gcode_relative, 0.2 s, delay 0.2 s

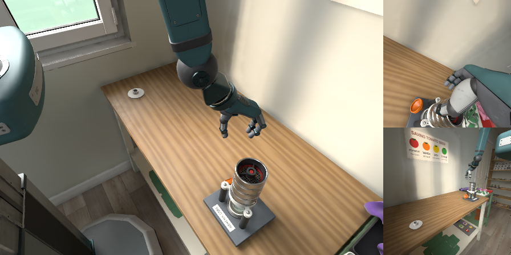R 540 -133 288, 0 0 -100, 95 -30 0, 50, tips 15 14 125, 21 79 125, 4 80 125. Camera 259 -436 718, 30 62 -72, 90 -43 0

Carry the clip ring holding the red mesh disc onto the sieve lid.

G91 G1 X-8.3 Y-22.4 Z1.0 A-0.1 B-0.1 C-2.7 S49.8
